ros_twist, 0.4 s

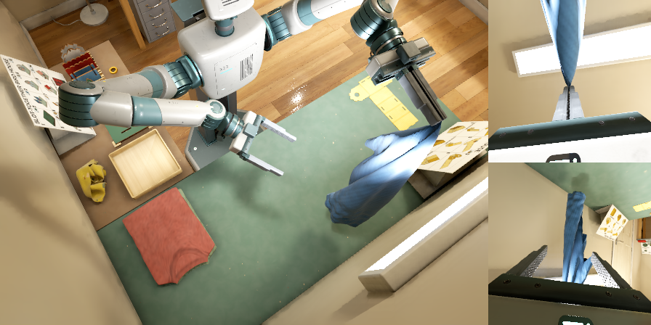R 550 -95 508, 76 53 -37, -57 82 0, 112. L 744 91 861, 98 -14 -10, 14 99 0, 3. Base. Camera 794 -418 1452, -29 20 -94, 55 83 1

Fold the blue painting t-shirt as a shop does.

right_twist: {linear: {x: 0.024, y: 0.097, z: -0.058}, angular: {x: -0.04, y: 0.07, z: -0.43}}
right_gripper: {position: 0.095}
left_twist: {linear: {x: 0.005, y: -0.119, z: -0.011}, angular: {x: 0.01, y: -0.01, z: -0.15}}
left_gripper: {position: 0.005}
cmd_vel: {linear: {x: 0.000, y: 0.000}, angular: {z: 0.000}}
